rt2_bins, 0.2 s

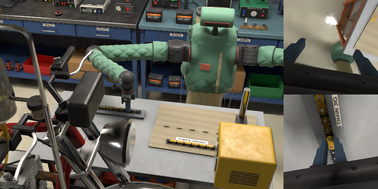R 588 -489 47, 0 0 -100, -100 5 0, 15. L 647 425 279, 0 0 -100, 0 -100 0, 110. Base. Camera 2142 -201 1342, -79 -11 -60, -12 99 -1

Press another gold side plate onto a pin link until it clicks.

0 128 128 127 128 128 128 254 128 128 128 128 128 128 0 128 128 128
